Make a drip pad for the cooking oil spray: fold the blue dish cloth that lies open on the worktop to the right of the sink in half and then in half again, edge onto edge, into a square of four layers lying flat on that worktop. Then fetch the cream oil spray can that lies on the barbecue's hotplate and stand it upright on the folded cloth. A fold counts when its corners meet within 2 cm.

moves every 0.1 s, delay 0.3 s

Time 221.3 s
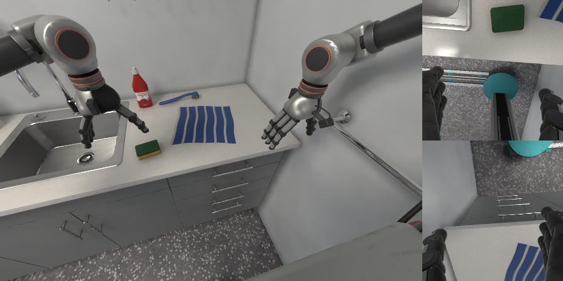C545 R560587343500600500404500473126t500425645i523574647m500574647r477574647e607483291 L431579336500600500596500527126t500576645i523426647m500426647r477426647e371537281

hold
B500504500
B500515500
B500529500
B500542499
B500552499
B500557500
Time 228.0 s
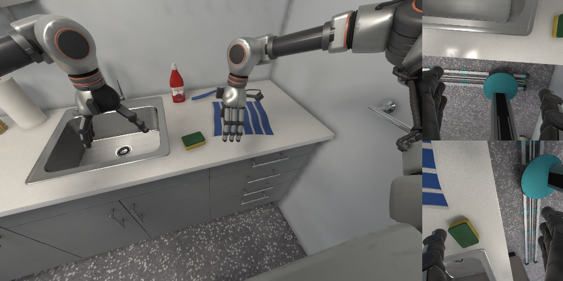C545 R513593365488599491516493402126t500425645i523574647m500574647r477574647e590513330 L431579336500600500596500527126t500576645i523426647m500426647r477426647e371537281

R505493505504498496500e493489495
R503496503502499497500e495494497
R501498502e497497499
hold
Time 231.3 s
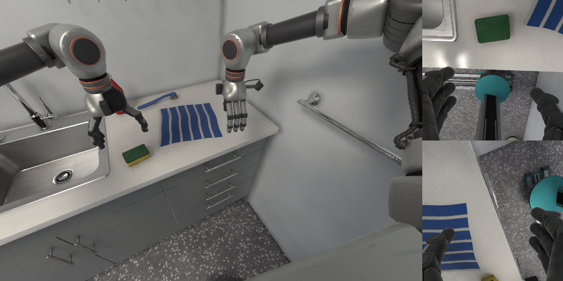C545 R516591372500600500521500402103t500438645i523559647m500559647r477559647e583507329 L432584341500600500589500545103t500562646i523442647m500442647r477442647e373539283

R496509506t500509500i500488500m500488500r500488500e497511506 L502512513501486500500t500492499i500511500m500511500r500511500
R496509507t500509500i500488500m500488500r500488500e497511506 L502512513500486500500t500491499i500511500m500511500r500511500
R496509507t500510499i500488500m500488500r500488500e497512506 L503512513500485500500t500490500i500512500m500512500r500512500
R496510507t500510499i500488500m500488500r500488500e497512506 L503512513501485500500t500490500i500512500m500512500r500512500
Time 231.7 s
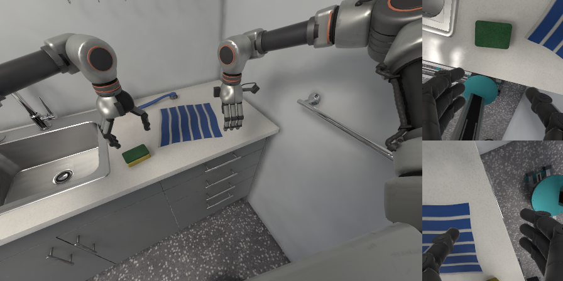C545 R514595375500600500521500402082t500444645i523544646m500544646r477544646e582512332 L433589347500600500577500564082t500556646i523455647m500455647r477455647e376541287

R496510507t500511500i500488500m500488500r500488500e498512505 L503512513501486500500t500490500i500512500m500512500r500512500
R496509506t500511500i500489500m500489500r500489500e497512505 L503512513500486500500t500490500i500512500m500512500r500512500
R496509506t500512500i500495500m500495500r500495500e497512505 L503512513500485500500t500489500i500506500m500506500r500506500
R496509507t500512500i500496500m500496500r500496500e497512505 L503512513501485500500t500488500i500505500m500505500r500505500
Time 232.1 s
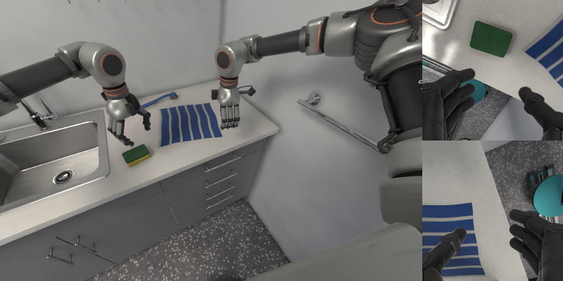C545 R513600378500600500521500402057t500455645i523530647m500530647r477530647e580517335 L434594352500600500560500580058t500545645i523469647m500469647r477469647e380543290

R497510507t500512500e495511505 L502512513501486500500t500488500
R497509507t500512500e496511504 L503513512500486500500t500488500
R496509506t500505499i500496499m500496499r500496499e497512504 L503513513500486500500t500494498i500504499m500504499r500504499
R496509506t500501500i500499500m500499500r500499500e497512504 L502512513500486501500t500497500i500501500m500501500r500501500
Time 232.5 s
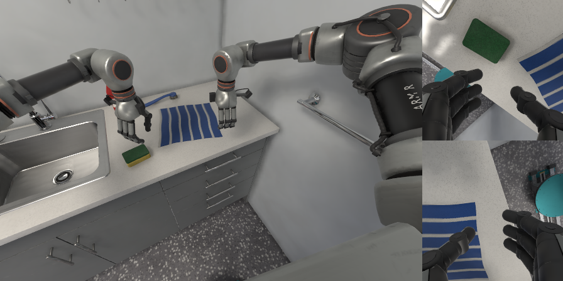C545 R511604381500600500521500402036t500468645i523522647m500522647r477522647e579523337 L436600358500600500541500591037t500533645i523478647m500478647r477478647e384545293

R496509507t500502500i500499500m500499500r500499500 L503512513500485501500t500497499
R496510507t500509498i500497499m500497499r500497499 L503512513501485500500t500492498i500503499m500503499r500503499
R496509507t500502500i500501500m500501500r500501500 L503512513501486500500t500498500i500499500m500499500r500499500
R496509506t500501500 L502512513501486500500
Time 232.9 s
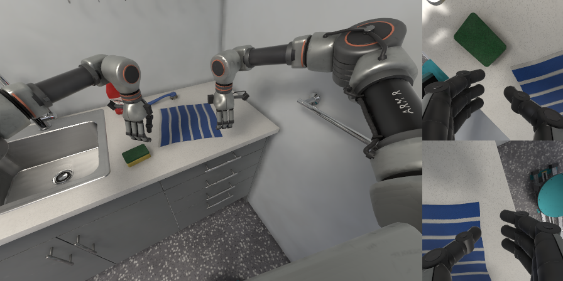C545 R509607384500600500521500402027t500475645i523519646m500519646r477519646e577528339 L437605364500600499520501598026t500525645i523481647m500481647r477481647e389548296

R496509506 L502512513500485500500
R497510507 L503513512500486500500
R497513506 L503516511501488500500
R497516505 L502518510501490500500
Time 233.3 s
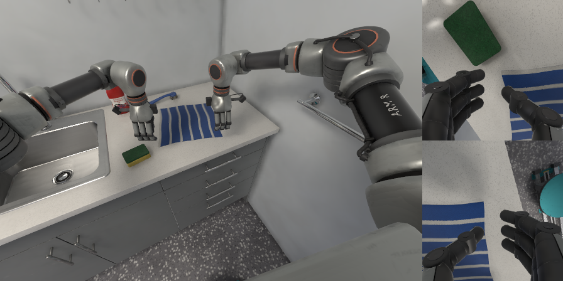C545 R508611386500600499521499402023t500479644i523519646m500519646r477519646e574531340 L438610369500600500500500600023t500521644i523481647m500481647r477481647e394551299

R498517503 L500518505500494500500
R499516500 L500516501500498500500
R500510500 L500509500
hold
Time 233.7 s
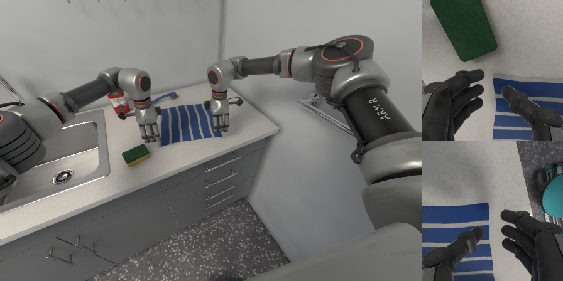C545 R506618389500600499521499402024t500479644i523520646m500520646r477520646e570535342 L439618374500600499480501598025t500522645i523480647m500480647r477480647e400555301

hold
L500500500
R500501501500499500500 L501501502
R501506508 L504507507501499500500
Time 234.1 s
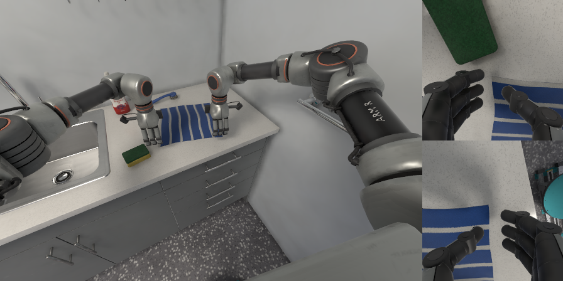C545 R506621389500600500521500402024t500479644i523520646m500520646r477520646e570538342 L439621374500600500479500598025t500522645i523480647m500480647r477480647e400557301

R502513515500498500500 L507514513501498501500
R502517515 L507518513500498501500
R501517511501499500500 L505517509
R500509505 L502509504
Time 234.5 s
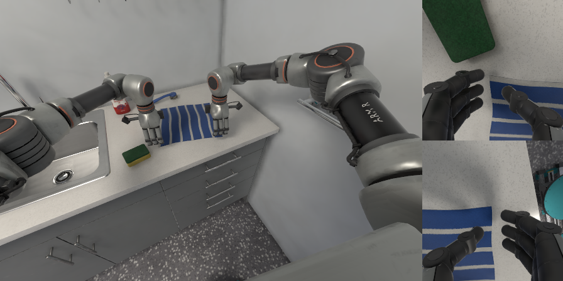C545 R507623392500600500522500402024t500479644i523520646m500520646r477520646e569539343 L440623377500600500478500598025t500522645i523480647m500480647r477480647e402558302

L500502501501500500500
R500499499
L500500500
hold
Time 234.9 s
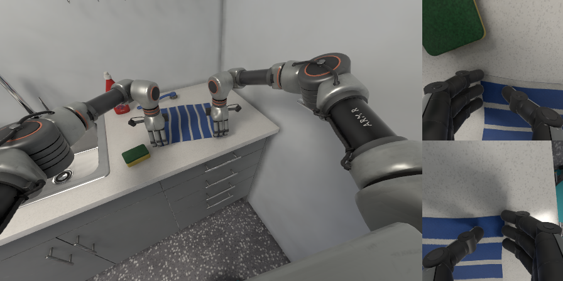C545 R507629395500600500523500403024t500479644i523520646m500520646r477520646e566544343 L442629380500600500477500597025t500522645i523480647m500480647r477480647e409561304

R500502501 L500502500
R500503500
R499503499 L500501500
R500503499 L500501500
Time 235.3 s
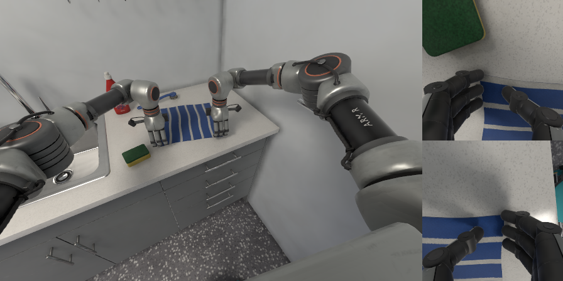C545 R507629395500600500523500403024t500479644i523520646m500520646r477520646e566544343 L442629380500600500477499597025t500522645i523480647m500480647r477480647e409561304

R500503500 L500502500
L500503500
R500502500 L500503500
hold
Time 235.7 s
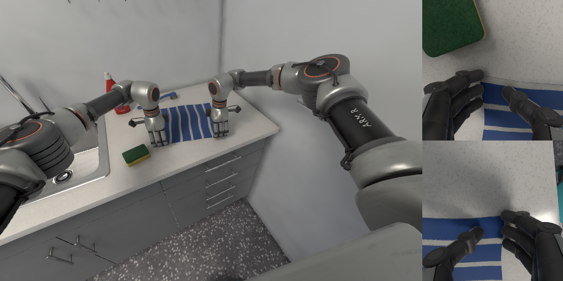C545 R507630395500600501523500403024t500479644i523520646m500520646r477520646e566545343 L442629380500600501477499597025t500522645i523480647m500480647r477480647e409562304

R500501500 L500501500
R500502500
L500501500
Rt500499501
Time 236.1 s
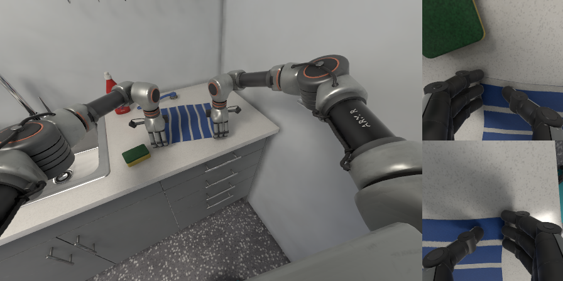C545 R507631395500600501523500403024t500478644i523520646m500520646r477520646e566545343 L442630380500600500477499597025t500522645i523480647m500480647r477480647e409562304

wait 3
Rt500498501 L500502500
R500503500 L500503500
hold
L500503501
Lm500498500
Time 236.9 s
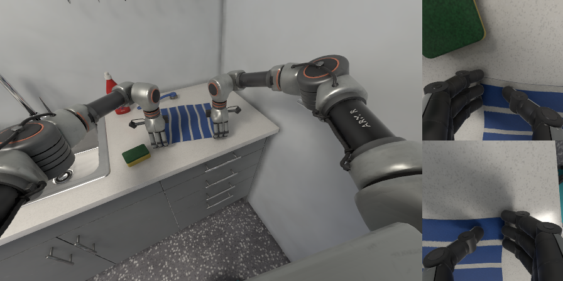C545 R507631395500600501523501403024t500478645i523520646m500520646r477520646e566545344 L442631380500600501477499597024t500522645i523480647m500480646r477480647e409562304

hold
Lm500498501
Rt500498501 Lt500500501
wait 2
Rt500505500i500496500m500496500r500496500 Lt500495500i500505500m500505500r500505500
hold
